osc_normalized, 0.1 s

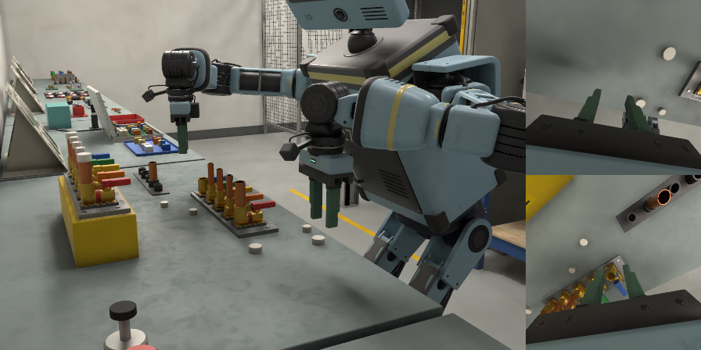R 522 -201 137, 0 0 -100, -33 -94 0, 34. L 406 316 90, 0 0 -100, 2 -100 0, 44. Base. Camera 877 1118 408, -39 -89 -25, -91 40 -1

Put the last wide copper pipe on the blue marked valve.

[0.057, -0.132, -0.001, 0.000, 0.000, 0.000, 0.38, 0.000, 0.000, 0.000, 0.000, 0.000, 0.000, 0.21, 0.000, 0.000, 0.000]
